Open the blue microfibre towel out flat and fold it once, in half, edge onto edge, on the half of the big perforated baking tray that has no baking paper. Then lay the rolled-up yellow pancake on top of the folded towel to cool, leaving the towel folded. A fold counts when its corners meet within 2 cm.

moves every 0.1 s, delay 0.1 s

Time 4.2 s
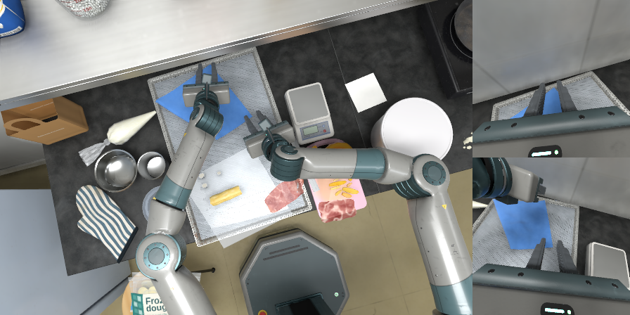C584 R508719305473574561592500540030e611678255 L472719345493559581600500509030e454671209

R496521513 L501521511
R493533519 L501534517
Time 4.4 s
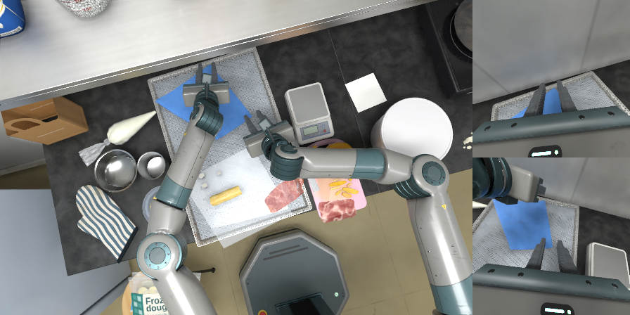C584 R508722306473574561592500540030e610679255 L472721347493559581600500509030e456673210

R493539521 L499539519
R494536516501500500500 L500536515
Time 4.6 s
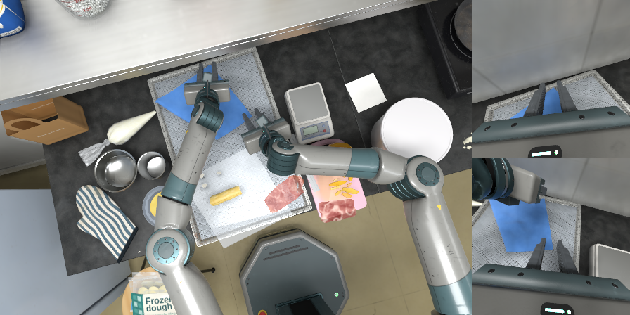C584 R506728310473575561592500540030e608683254 L472728350493559580600500509030e461677212

R497530509 L500529509
R498523504 L501522504
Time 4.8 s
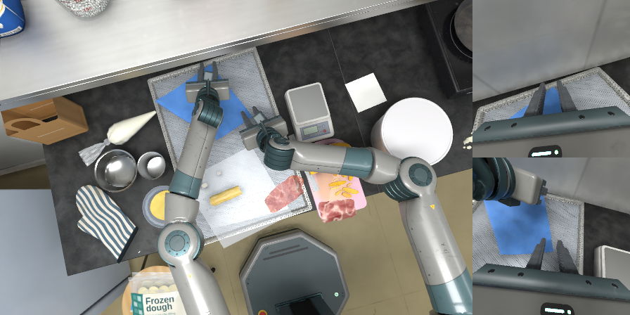C584 R505734312473575561592500540030e606686253 L472734353493559580600500509030e466680214

R500519502 L500518501
R500515501 L501515500
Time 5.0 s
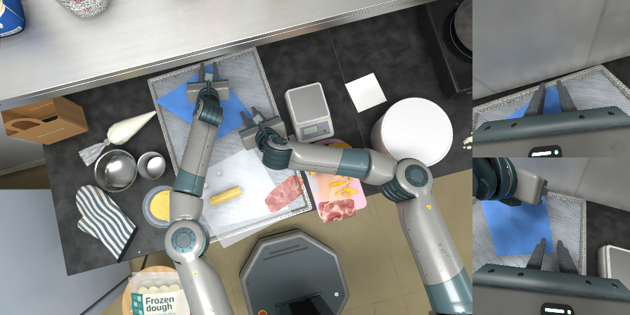C584 R505736313474574561592500540030e606687253 L472736353493559580600500509030e467681215

R500511501 L501510499
hold
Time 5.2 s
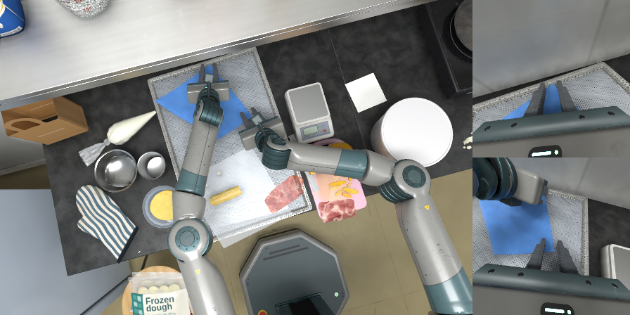C584 R505739313473574562592500540030e606689252 L471739354493559581600500509030e470683215

L501503497
hold
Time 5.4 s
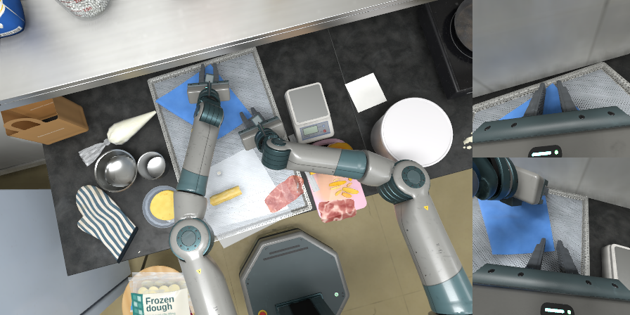C584 R505739313473574562592500540030e606689252 L471739354493558581600500509030e470683215

hold
hold
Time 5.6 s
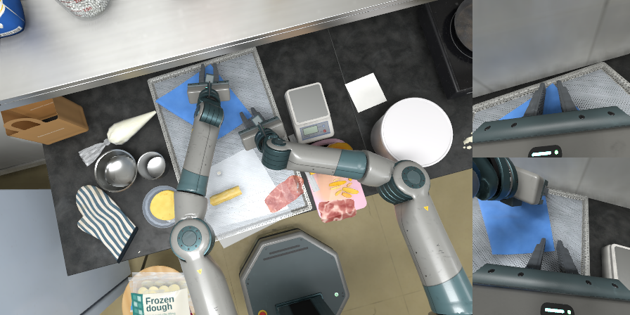C584 R505739313473574562592500540030e606689252 L471739354493558581600500509030e470683215

R501502500499500500495 L501503497499500500495
hold
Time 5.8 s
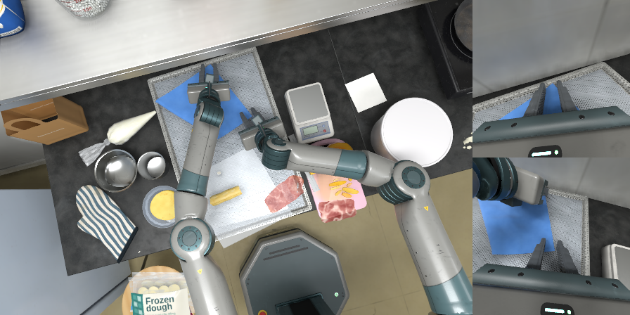C584 R505739313473574562592500540030e606689252 L471739354493558581600500509030e470684215

R501502500500500500495 L501503497499500500495
R501502499500500499495
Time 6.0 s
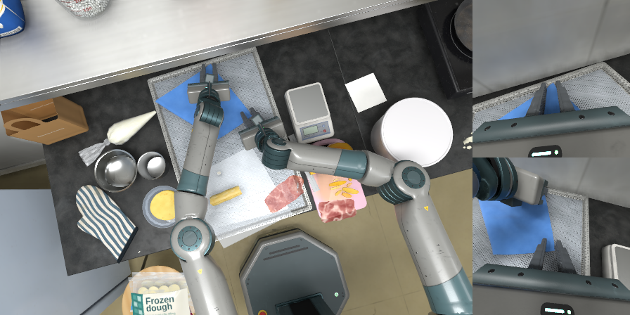C584 R505739313473574561592501540023e606689252 L471739354493558581600500509020e470684215

R501502499500500499495 L501503497499500500495
R501502499500500499495
